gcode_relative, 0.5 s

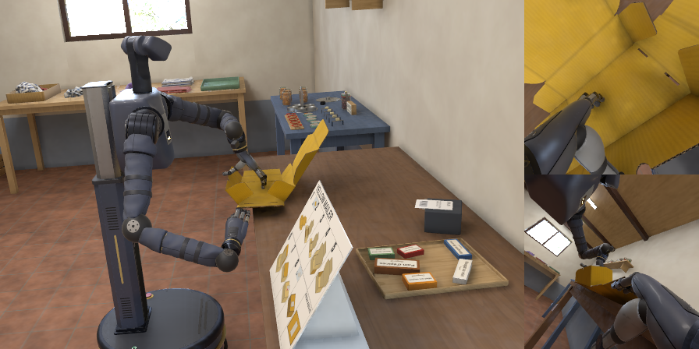R 358 -254 756, 21 88 -43, 10 42 90, 96, tips 15 -12 123, 21 101 126, 4 106 125, -13 107 122, -28 105 102. L 391 71 813, -39 3 -92, -92 6 39, 96, tips 15 36 106, 21 -130 107, 4 -129 109, -13 -131 104, -31 -125 83. Base. Camera 386 -2010 1517, 4 95 -31, 100 -6 -6

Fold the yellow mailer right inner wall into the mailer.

T1 G91 G1 X2.9 Y11.2 Z39.7 A0.0 B0.1 C0.9 S96.0
T2 M100 (middle) 0.0 -2.6 -2.0
